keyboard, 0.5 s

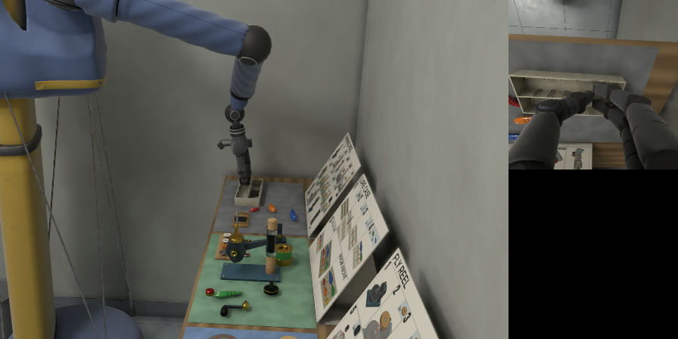R -16 748 2153, 16 99 3, 6 -4 100, 0, tips 0 -10 176, 15 10 178, -15 9 178. Camera 811, 1 32 95, 100 -3 0

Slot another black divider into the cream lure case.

> a1 f3 j3
